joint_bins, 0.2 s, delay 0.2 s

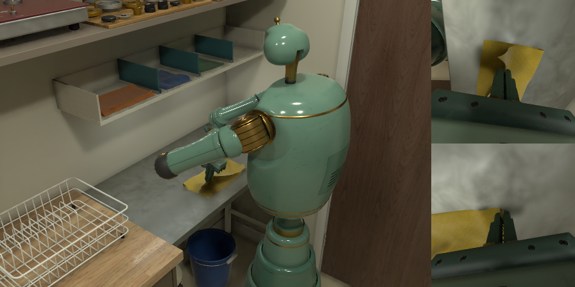R joints 66 31 -89 85 100 -93 -103, 452 -155 880, -9 2 -100, 10 -99 -3, 4. L joints 63 28 -93 121 78 -109 38, 351 71 929, 25 -1 -97, 97 -2 25, 2. Torso joints 419. Base. Camera -608 1253 1919, 54 -69 -48, -79 -61 -1

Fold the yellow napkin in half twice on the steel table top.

128 128 128 128 128 128 128 4 122 128 123 129 109 129 130 0 128 128 128 128
